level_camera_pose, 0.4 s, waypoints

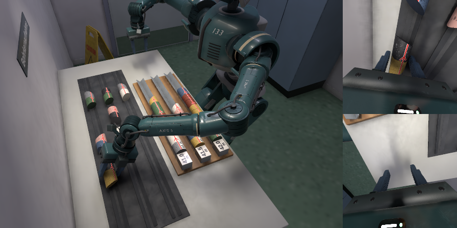R -173 625 1140, -1 100 -1, -92 -1 -40, 56. L -217 704 436, -44 87 -19, 81 49 34, 51. Base. Camera 732, -1 70 72, 100 1 0
R457656535499600499408499460056 L446676359456587481581549534051 B500500500

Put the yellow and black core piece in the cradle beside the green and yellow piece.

L446676359455587480581549534008
